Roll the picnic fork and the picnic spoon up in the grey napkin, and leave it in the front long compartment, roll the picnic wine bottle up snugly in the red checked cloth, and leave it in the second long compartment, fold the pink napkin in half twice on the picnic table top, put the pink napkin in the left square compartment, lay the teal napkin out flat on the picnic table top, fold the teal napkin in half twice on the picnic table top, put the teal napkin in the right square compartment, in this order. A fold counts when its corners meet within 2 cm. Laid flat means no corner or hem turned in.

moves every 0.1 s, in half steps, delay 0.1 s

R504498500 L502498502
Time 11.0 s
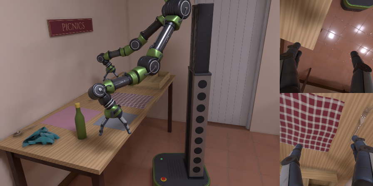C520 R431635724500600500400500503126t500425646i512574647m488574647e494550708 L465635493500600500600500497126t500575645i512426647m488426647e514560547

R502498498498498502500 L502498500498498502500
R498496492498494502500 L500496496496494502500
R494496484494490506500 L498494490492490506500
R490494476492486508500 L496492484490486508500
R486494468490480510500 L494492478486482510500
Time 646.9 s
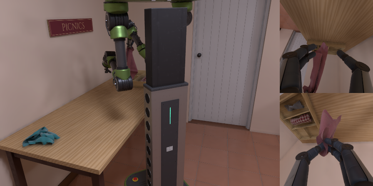C520 R478557731482590540444524420000t500492644i512503646m488502648e525574659 L445602686525571565406503533054t500536645i512465647m488465647e474592567

R488498496498522518500 L540490510504482502500
R488500496496522518500 L540492512504482502500
R490500496496522518500 L538494514504482500500
R492498498496520516500 L534494514504484500500
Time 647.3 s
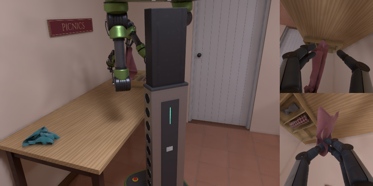C520 R476557731478588541433516428000t500492644i512503646m488502648e524573659 L451601688517570569403501523054t500536645i512465647m488465647e471592566

R492498498498518514500 L532494514504486500500
R494496498498514512500 L528496510504488502500
R494498498498512510500 L524498508502490502500
R496498498498510508500 L520498506502492502500
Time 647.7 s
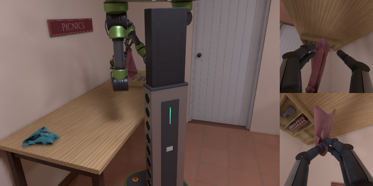C520 R474557731475587542425510434000t500492644i512503646m488502648e523572660 L455601691512569572401500516054t500536645i512465647m488465647e469592567

R498498498500508508500 L516498506502494500500
hold
hold
hold
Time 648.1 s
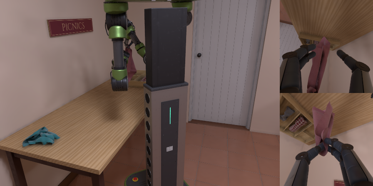C520 R473557731473586543423508437000t500492644i512503646m488502648e523572660 L457601692510568573401500513054t500536645i512465647m488465647e468592568

L502498498
hold
hold
hold
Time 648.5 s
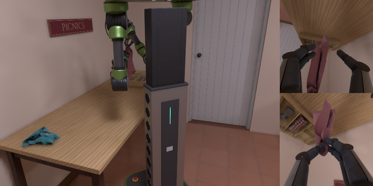C520 R473557731473586543423507437000t500492644i512503646m488502648e523572660 L457601692510568573401500513054t500536645i512465647m488465647e468592568

hold
hold
hold
hold
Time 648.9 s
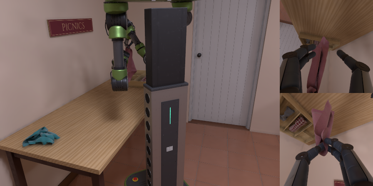C520 R473557731473586543423508437000t500492644i512503646m488502648e523572660 L457601692510568573401500513054t500536645i512465647m488465647e468592568

hold
hold
hold
hold
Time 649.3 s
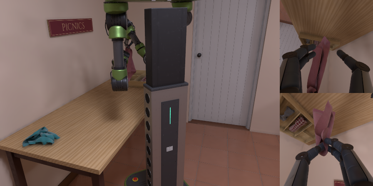C520 R473557731473586543423508437000t500492644i512503646m488502648e523572660 L457601692510568573401500513054t500536645i512465647m488465647e468592568

hold
hold
hold
hold
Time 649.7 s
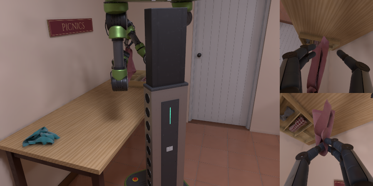C520 R473557731473586543423508437000t500492644i512503646m488502648e523572660 L457601692510568573401500513054t500536645i512465647m488465647e468592568

hold
hold
hold
hold
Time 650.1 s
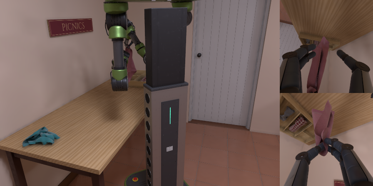C520 R473557731473586543423508437000t500492644i512503646m488502648e523572660 L457601692510568573401500513054t500536645i512465647m488465647e468592568

hold
hold
hold
hold
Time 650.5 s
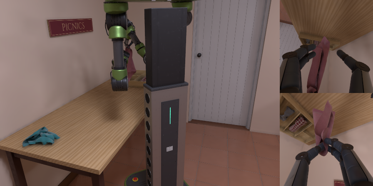C520 R473557731473586543423508437000t500492644i512503646m488502648e523572660 L457601692510568573401500513054t500536645i512465647m488465647e468592568

hold
hold
hold
hold
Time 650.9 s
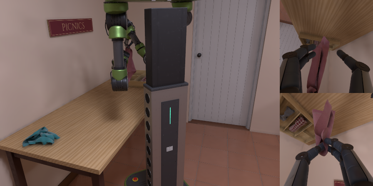C520 R473557731473586543423508437000t500492644i512503646m488502648e523572660 L457601692510568573401500513054t500536645i512465647m488465647e468592568

hold
hold
hold
hold
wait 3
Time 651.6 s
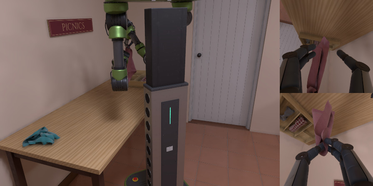C520 R473557731473586543423508437000t500492644i512503646m488502648e523572660 L457601692510568573401500513054t500536645i512465647m488465647e468592568

hold
hold
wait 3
R504498500500502504500
R506498502500506506500
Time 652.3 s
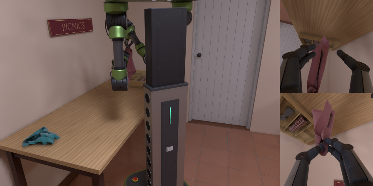C520 R473557731473586543423507437000t500492644i512503646m488502648e523572660 L457601692510568573401500513054t500536645i512465647m488465647e468592568

R508498504500508512500
R508498508502510514500
R510496510502512520500
R510496510502514522500
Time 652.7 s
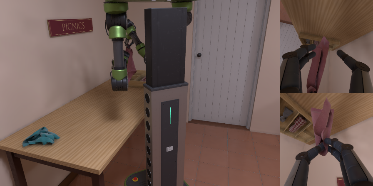C520 R474557732469584545419502441000t500492644i512503646m488502648e524573660 L457601692510568573401500513054t500536645i512465647m488465647e468592568

R512496512502518528500
R512496512502520530500
R514496512502522534500
R512494512502524538500
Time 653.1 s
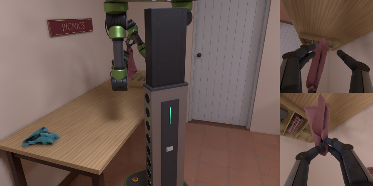C520 R476556735461577550414488450000t500492644i512503646m488502648e527574661 L457601692510568573401500513054t500536645i512465647m488465647e468592568

R510494510502526540500
R508494508502526542500
R506498506502524542500
R504498502503524544500 L502498498
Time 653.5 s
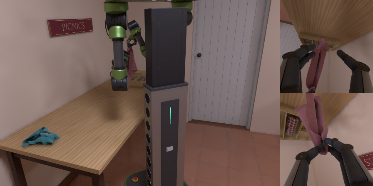C520 R477555737452566558413468463000t500492644i512503647m488502648e531577660 L457601692510568573401500513054t500536645i512465647m488465647e468592568

R504500500501522544500
R504500496499522544500
R504502494496522542500
R504502494496522542500
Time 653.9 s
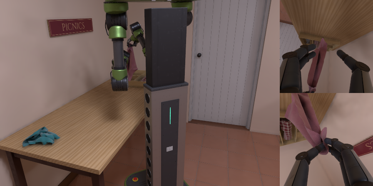C520 R477555737445553564419447474000t500492644i512503647m488502648e535580657 L457600692510568573401500513054t500536645i512465647m488465647e468592568

R504502494494522542500
R504500496493520544500
R504500496489520544500
R504502496487518544500
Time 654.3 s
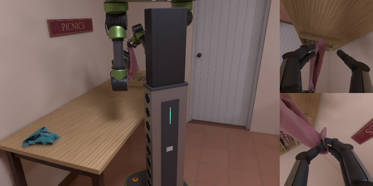C520 R477555737441541569432428486000t500492644i512503646m488502648e539583655 L457600692510568573401500513054t500536645i512465647m488465647e468592568

R504502496487516544500
R504500496484516542500
R502500496482514542500
R502500496480514542500
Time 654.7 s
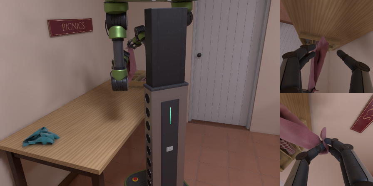C520 R477555736439533572452412499000t500492644i512503646m488502648e543585653 L457600692510568573401500513054t500536645i512465647m488465647e468592568

R502500496480514540500
R502498498480512536500
R502498498482510532500
R502500498484508528500
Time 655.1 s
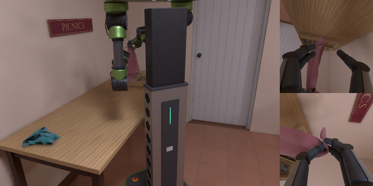C520 R477555736438527573472405512000t500492644i512503646m488502648e546586653 L457600692510568573401500513054t500536645i512465647m488465647e468592568

R502500496486508524500
R502498496486506520500
R502498496488504516500
R502498498492502512500
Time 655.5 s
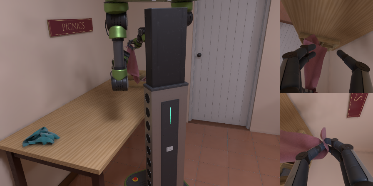C520 R477555736437525574485403520000t500492644i512503646m488502648e547586652 L457600692510568573401500513054t500536645i512465647m488465647e468592568

hold
R500498498498502504500
hold
hold
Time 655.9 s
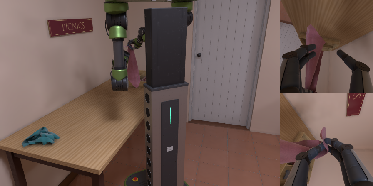C520 R477555736437525574488403522000t500492644i512503646m488502648e548586652 L457600692510568573401500513054t500536645i512465647m488465647e468592568

R502498498
hold
hold
hold
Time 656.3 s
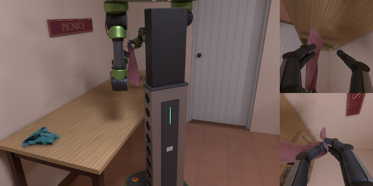C520 R477555736437525574488403522000t500492644i512503646m488502648e548586652 L457600692510568573401500513054t500536645i512465647m488465647e468592568

hold
hold
hold
hold
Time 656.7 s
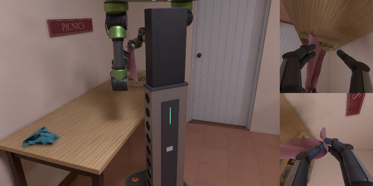C520 R477555736437525574488403522000t500492644i512503646m488502648e548586652 L457600692510568573401500513054t500536645i512465647m488465647e468592568

hold
hold
hold
hold
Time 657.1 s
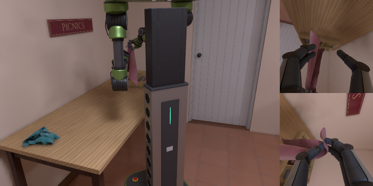C520 R477555736437525574488403522000t500492644i512503646m488502648e548586652 L457600692510568573401500513054t500536645i512465647m488465647e468592568

hold
hold
hold
hold
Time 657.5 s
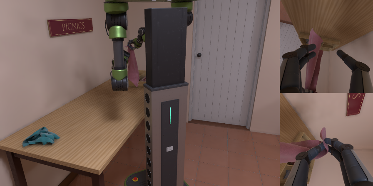C520 R477555736437525574488403522000t500492644i512503646m488502648e548586652 L457600692510568573401500513054t500536645i512465647m488465647e468592568

hold
hold
hold
hold
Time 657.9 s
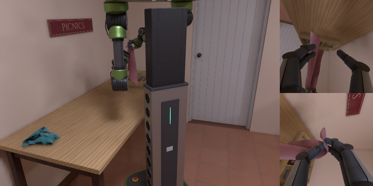C520 R477555736437525574488403522000t500492644i512503646m488502648e548586652 L457600692510568573401500513054t500536645i512465647m488465647e468592568

hold
hold
hold
hold
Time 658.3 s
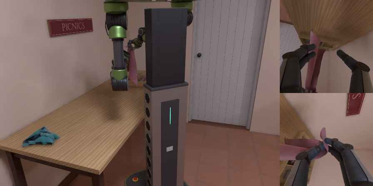C520 R477555736437525574488403522000t500492644i512503646m488502648e548586652 L457600692510568573401500513054t500536645i512465647m488465647e468592568

hold
hold
hold
hold
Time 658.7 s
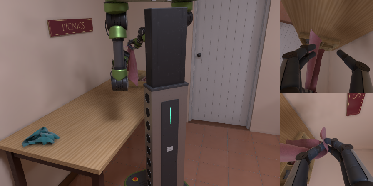C520 R477555736437525574488403522000t500492644i512503646m488502648e548586652 L457600692510568573401500513054t500536645i512465647m488465647e468592568

hold
hold
hold
hold
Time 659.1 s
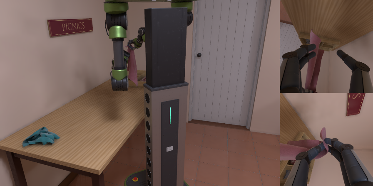C520 R477555736437525574488403522000t500492644i512503646m488502648e548586652 L457600692510568573401500513054t500536645i512465647m488465647e468592568

hold
hold
hold
hold
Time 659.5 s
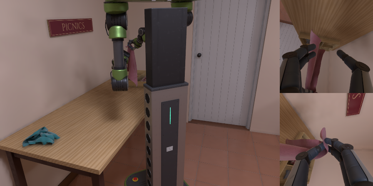C520 R477555736437525574488403522000t500492644i512503646m488502648e548586652 L457600692510568573401500513054t500536645i512465647m488465647e468592568

hold
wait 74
R502498498500498500500 L500500502500502500500t500502500i500497500m500498500
R504498498500496500500 L498500506502506500500
R504498498500492500500 L496502514502510498500t500502500i500498500m500498500
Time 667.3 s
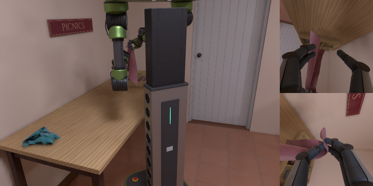C520 R477555736437525574488403522000t500492644i512503646m488502648e548586652 L457601692511568573401500514057t500537645i512463647m488464647e468593568

R506498498500490500500 L494502520504512498500
R506498498500486500500 L492502526506516498500
R508498498500484500500 L490502530508520498500
R508498498500482498500 L488502534508524496500
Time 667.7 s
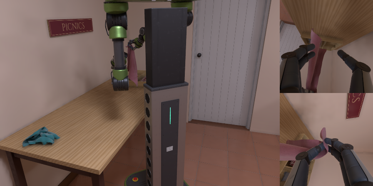C520 R478555736432525569487403521000t500492644i512503646m488502648e549586653 L456601696518566573403501523058t500538645i512463647m488463647e469593570

R510498500500482498500 L488502538508524496500
R508498500498480498500 L486504540510526496500
R508496500498480500500 L486504540510526496500
R508496498500480500500 L486502538510526496500
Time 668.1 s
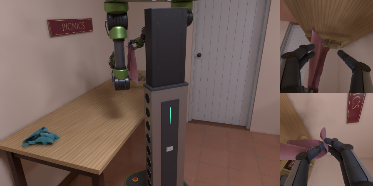C520 R479555736425526561483404520000t500492644i512503646m488502648e550586656 L454602703531562572407502537059t500538645i512463647m488463647e470593576

R510496498500480500500 L486502538510526496500
R510498498500478498500 L486502538510526496500
R512496500500478498500 L486504538510526496500
R510496500500480498500 L486504540510526496500
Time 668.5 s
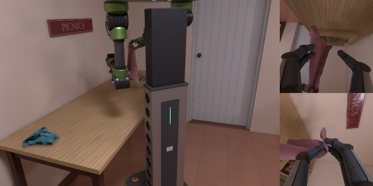C520 R480555736418526551480404518000t500492644i512503646m488502648e552585658 L452603710543557570414502551059t500538645i512463647m488463647e469594583

R510498500500480500500 L486504540510526496500
R510498500498480500500 L486504540510526494500
R510498500498480500500 L486504540508526494500
R510496498500480498500 L488502538508526496500
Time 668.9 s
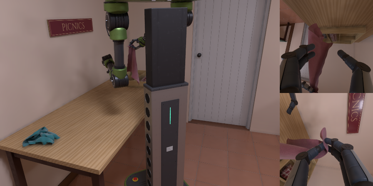C520 R481555736413527541478404516000t500492644i512503646m488502648e553584661 L450604717555552565423502564059t500538645i512463647m488463647e465593591

R508496498500482498500 L488502534508524496500
R506496498500484500500 L490502530508520498500
R506496500500486500500 L490502524506516498500
R506498498500488500500 L494502520506512498500
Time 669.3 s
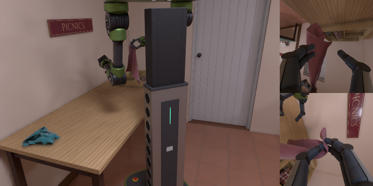C520 R482554736410527533476404514000t500492644i512503646m488502648e553583664 L449604723564548560432500573059t500538645i512463647m488463647e461592599

L496500514504510498500
L498500508
R502498498
hold
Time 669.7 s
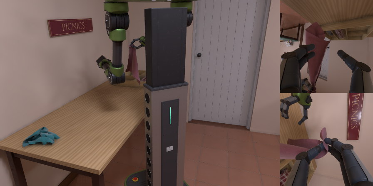C520 R483554736409528530475404514000t500492644i512503646m488502648e553583665 L448604725567547557435500576059t500538645i512463647m488463647e459591602

hold
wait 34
L504500502500502500500t500496500i500504500m500504500
L508502510t500495500i500505500m500505500
L512502520500504500500t500495500i500505500m500505500
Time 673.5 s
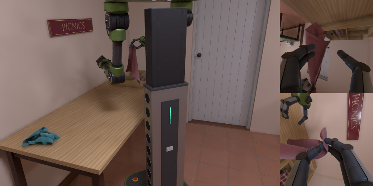C520 R483554736409528530475404514000t500492644i512503646m488502648e553583665 L448605725567547557436500576054t500536645i512465647m488465647e459591603

L516504528500506500500
L520506534500508500500t500491498i500507499m500507499
L526510536500508500500t500499500i500501500m500501500
L528512538502508500500
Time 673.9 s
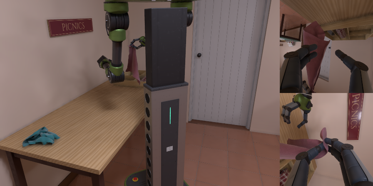C520 R483554736409528530475404514000t500492644i512503646m488502648e553583665 L452606731570547554439500579042t500529645i512470646m488471646e458590608

L530512538502510500500
L532512540500510500500
L534512540500508502500
L534512536500506500500
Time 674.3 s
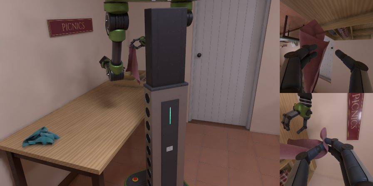C520 R483554736409528530475404514000t500492644i512503646m488502648e553583665 L457608738573547550443500582046t500532645i512469647m488469647e457588614

L538512532
L540510530500504500500
L542512528
L540510524500504502500
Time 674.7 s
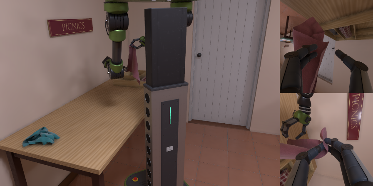C520 R483554736409528530475404514000t500492644i512503646m488502648e553583665 L463611743574547548445500584047t500532645i512469647m488469647e457586618

L536510518
L530508512500502500500
L522506508
L514502504
